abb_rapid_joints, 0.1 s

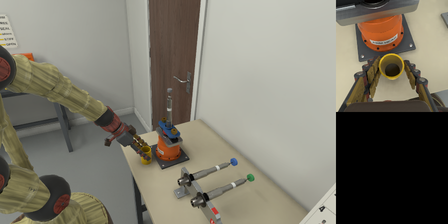R joints -36 -28 42 125 -59 32 103, 422 125 877, 55 -17 -82, -31 -95 0, 53. Torso joints 55. Camera 130 -501 1506, 47 72 -51, 84 -54 2
MoveAbsJ [-35.7,-27.9,42.2,124.7,-58.9,32.4,102.6], vmax, fine, tool0;
g_MoveTo 53.3;
Set_torso [55.0];

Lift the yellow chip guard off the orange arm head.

g_MoveTo 62.4;
